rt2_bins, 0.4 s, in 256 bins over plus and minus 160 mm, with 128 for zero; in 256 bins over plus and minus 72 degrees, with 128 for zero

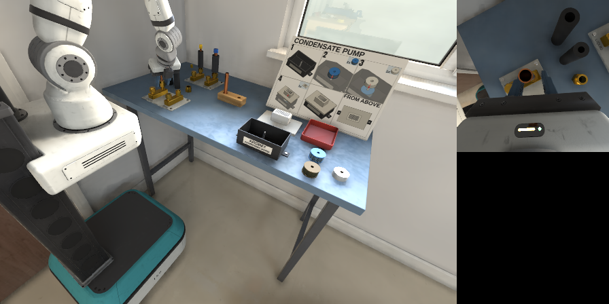R 411 56 856, 18 47 -87, 93 -36 0, 36. Camera -177 -624 1222, 67 36 -64, 54 -84 9

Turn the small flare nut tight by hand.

0 129 127 128 128 128 157 173
